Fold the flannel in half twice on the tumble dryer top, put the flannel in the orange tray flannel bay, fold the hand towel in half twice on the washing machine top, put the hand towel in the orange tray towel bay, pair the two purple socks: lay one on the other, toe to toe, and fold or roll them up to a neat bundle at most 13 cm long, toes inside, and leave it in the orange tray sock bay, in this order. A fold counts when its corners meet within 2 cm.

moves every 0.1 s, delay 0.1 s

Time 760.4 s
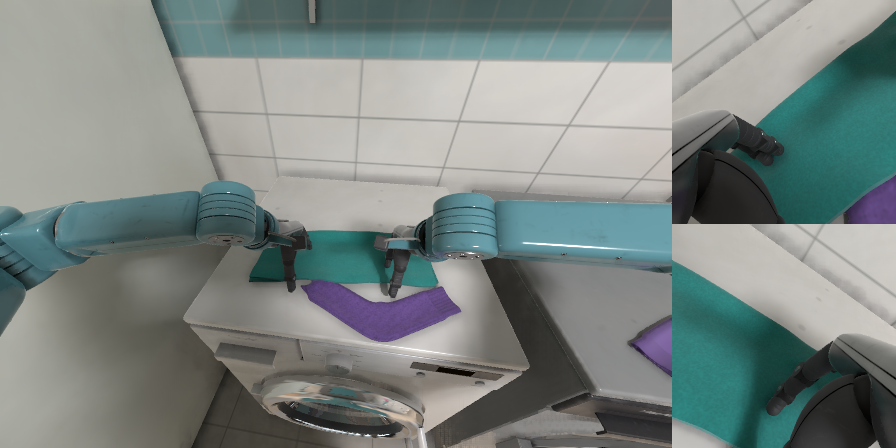C540 R528593325482598496514507599080t515488623i521559625m505606625e602535278 L479593328516598491485493401096t515512623i521394624m504394626e395550296 E509540

hold
R500501501 L500501502
L501501504
R500501503 L501501507
R500501505 L502501509m500499500
R500501506 L502502512
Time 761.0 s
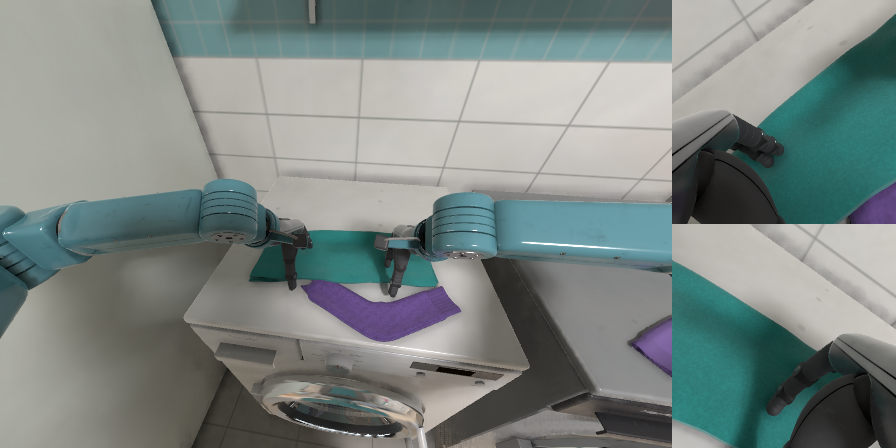C540 R528593326482598496514507599079t515488623i521559625m505605625e602536278 L480593330516598491486493401096t515512623i521394624m504395626e396550297 E509540

R501501506 L502501513
R501501506 L502501514m500498499
R501502506 L503502514m500497499
R501502506 L503502514
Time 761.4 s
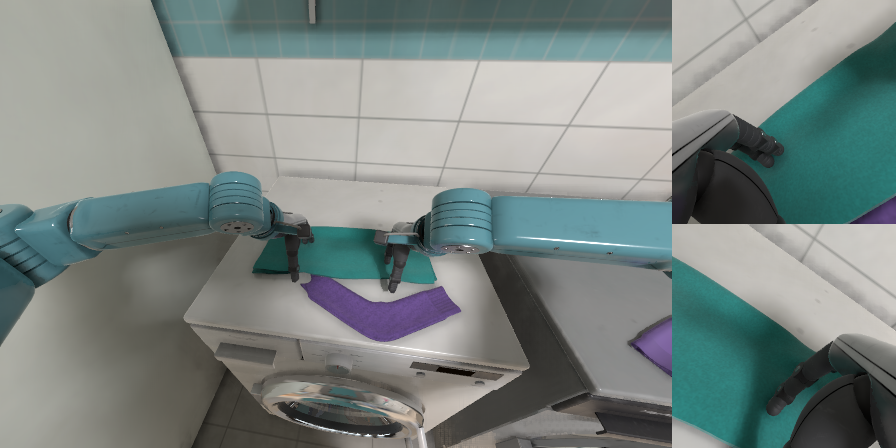C540 R528593328482598496514507599079t515488623i521559625m505605625e601536278 L481593336516598491486493401096t515512623i521394624m504395625e398550298 E509540

R501501507 L502501514m500497500
R501501507 L502501515
R501501507 L503502515
R502502506 L503502513
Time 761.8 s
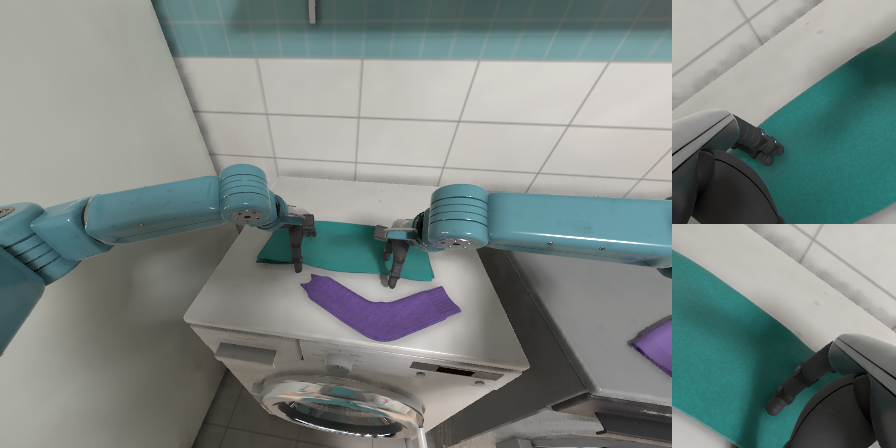C540 R529593331482598496514507599079t515488623i521559625m505605625e601536279 L482593341516598490486493401096t515512623i521394624m504393625e401550299 E509540

R501502505 L502501511
R501501504 L502501509
R501501503 L502502507
L501502504
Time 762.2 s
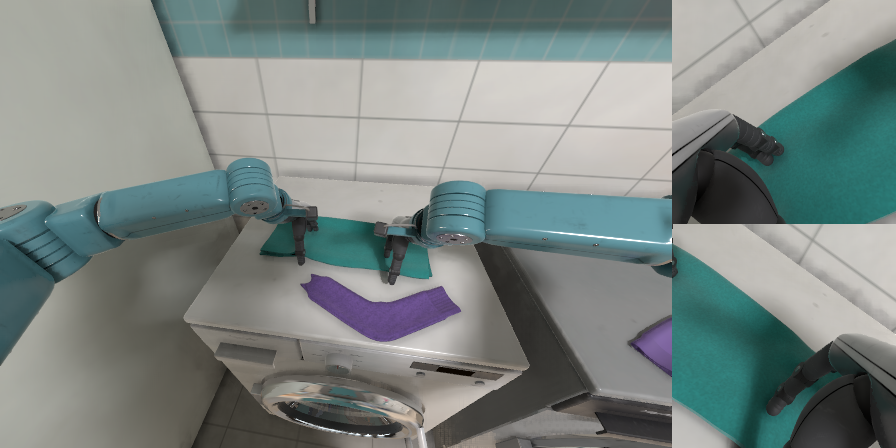C540 R529593333482598496514507599079t515488623i521559625m505605625e601536279 L482593345516598491486493401096t515512623i521394624m504393625e402551300 E509540

L500502502
R500502501
hold
Rt500506502i500508501m499497501 Lt500494501i500502500m499501500
R500499500t500513501i500518500m499491500 L500499500t500488501i500507501m500508500
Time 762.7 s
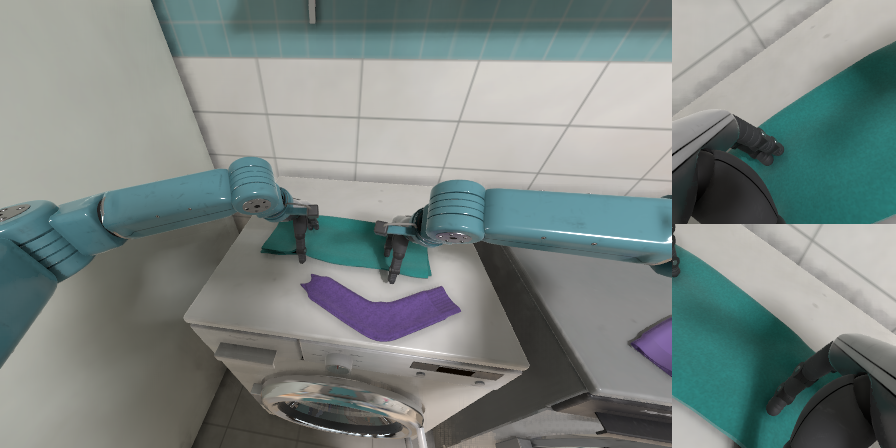C540 R529593333482598496514507599079t515489623i521561625m505604625e600536279 L483593346516598491486493401096t515511623i521395624m504393625e402551301 E509540

R500495500t500516501m499487500 L500496500t500484501i500512501m500512500
R501490499m500487500 L499491500t500487500i500514500m500513500
R502486497t500510500m500487501 L497486499t500488500i500513500m500512500
R505485495502500497500t500512500m500488500 L493485495503500502500t500487500i500512500m500512500
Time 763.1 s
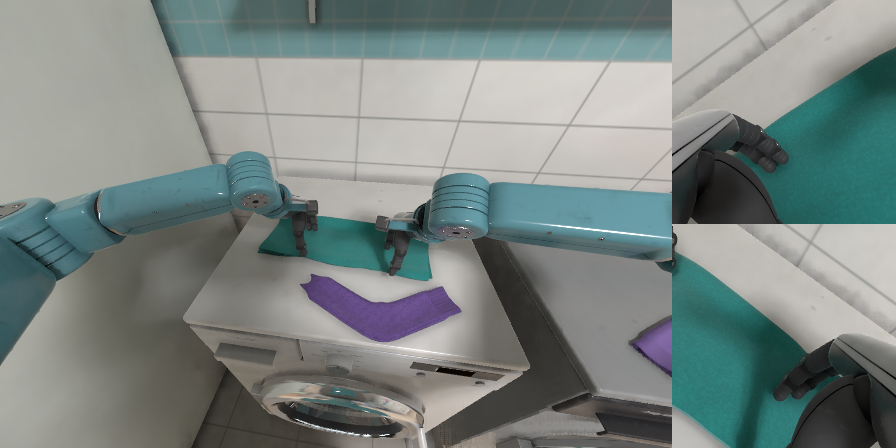C540 R529589333482598496514507599063t515505624i521577625m504590625e601535278 L482590346516598490486493401070t515494624i521410625m504407625e402549300 E509540

R508487491504500494500t500511500m500488500 L490487491506500505500t500492500i500512500m500512500
R510490489504500493500t500506500i500494500m500499500 L486490489506500505500t500494500i500506500m500512500
R513494489504500494500t500499500i500501500m500499500 L484492487505500505500i500505500m500505500
R514496490503500495500t500499500i500501500m500499500 L483493487505500504500t500502500i501500500m500501500
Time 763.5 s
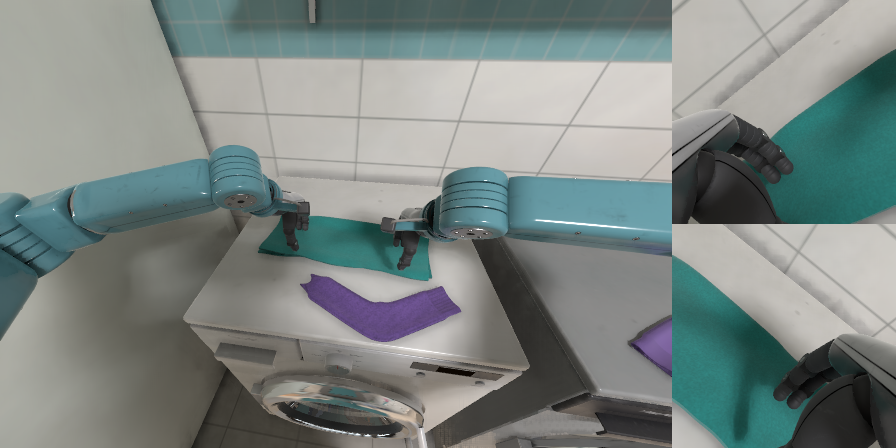C540 R534585329490600502514500599049t515514625i521574625m504582625e604531276 L476585342509600498486500401050t515485624i521421625m504420625e398547298 E509540

R513496490502500495500t500511498i500496499m500494499 L482494487504500504500t500496500i500504500m499500500
R512496489502500495500t500501500i500501500m500499500 L482495486503500503500t500501500i500501500m500501500
R512496489502500496500t500503500i500499500m500499500 L482495486503500503500t500496500i500503500m500502500
R512496490502500496500t500497501i500504501m500500501e508493492 L484496488503500503500t500501500i500499500m500502500
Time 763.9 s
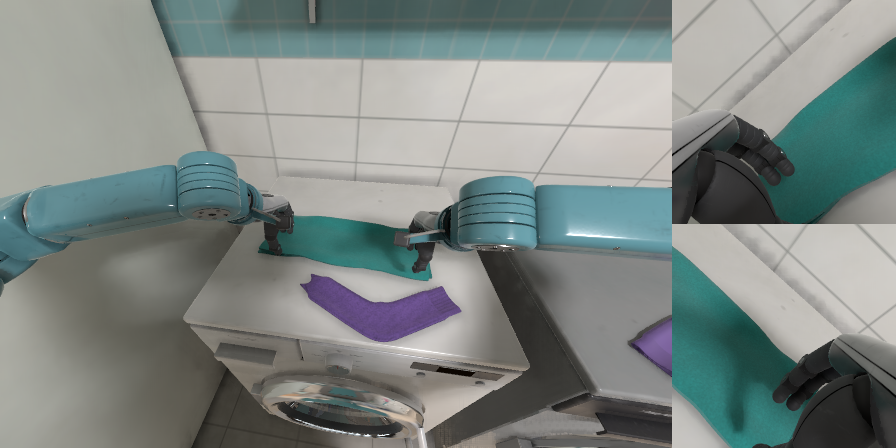C540 R540583324497600505514495599045t515517624i521575625m504579625e607530273 L468582336505600505486505401047t515484624i521423625m504421625e391545293 E509540

R511497491502500497500m500499500 L486497490503500503500t500499500
R509497492502500498500t500499500i500502500m500499500 L489498492t500501500i500499500
R506498494501500498500 L492499494501500501500
R503499496 L496500497
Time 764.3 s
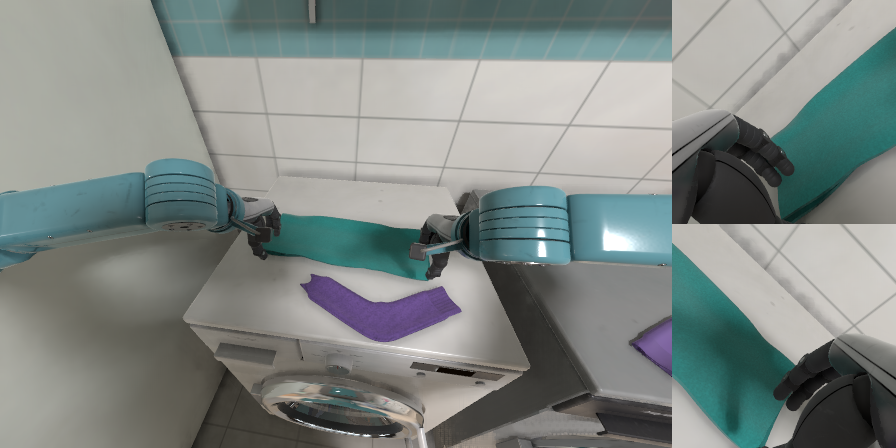C540 R544582321500600508514492599046t515516624i521578625m504578625e610528270 L463581332502600508485508401047t515484624i521422625m504422625e387545290 E509540

hold
R501500500 L500500500
hold
Rt500498500i500502500m500501500 Lt500502500i500498500m500498500
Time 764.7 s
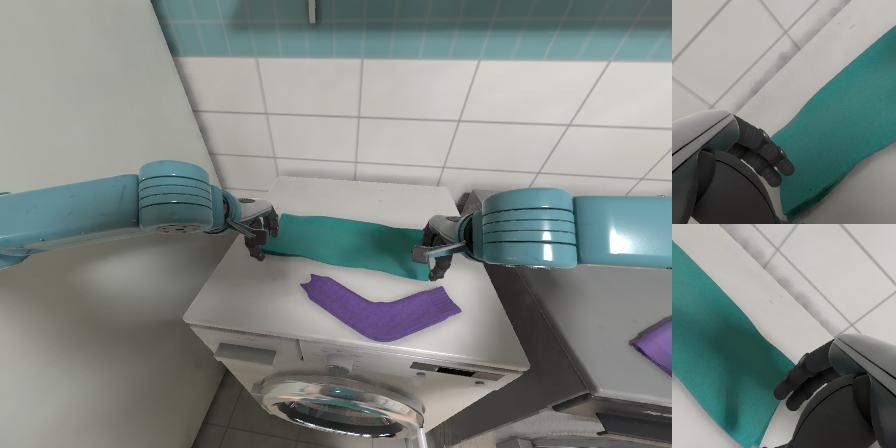C540 R544582321501600508514492599047t515516624i521578625m504578625e610528270 L463581332502600508486508401047t515484624i521422625m504422625e387544289 E509540

R502500502t500493500i500507500m500507500 L502500499500502500500t500507500i500492500m500493500
R505500503t500487500i500513500m500513500 L505499498500505500500t500513500i500487500m500487500
R508499505t500483500i500516500m500516500 L509498495500509501500t500517500i500483500m500483500e501495501
R510499507499500500500 L512497493500512501500t500518500i500483500m500482500
